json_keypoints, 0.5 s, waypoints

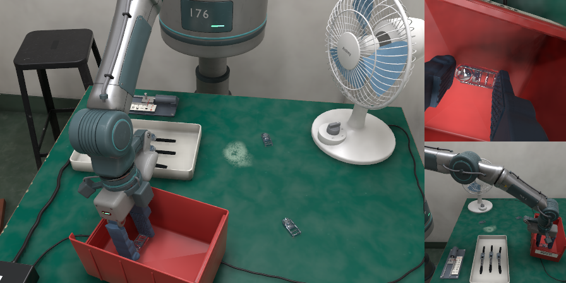R 781 -48 786, 4 18 -98, -96 26 1, 45. Camera 1236 136 1451, -74 -8 -67, -11 99 0
{"arm": {"points": [775.7, -68.8, 904.2, 811.8, -56.1, 786.0, 749.5, -39.1, 786.4]}}

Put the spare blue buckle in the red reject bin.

{"arm": {"points": [775.4, -68.5, 902.9, 819.8, -58.2, 784.6, 741.1, -36.6, 785.1]}}
